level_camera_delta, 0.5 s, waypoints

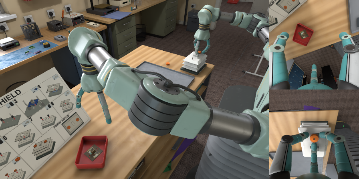R 400 550 1067, 0 100 0, 35 0 -94, 34, tips 0 -25 147, 22 13 147, -21 12 147. L -144 435 460, 0 100 0, 54 0 84, 142, tips 0 82 147, 71 -41 147, -71 -41 147. Base. Camera 655, -3 62 78, 100 5 0

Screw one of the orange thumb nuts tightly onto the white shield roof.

R500501500500355500501t500500500i499499500m500501500 L500500500500500500500 B500500500
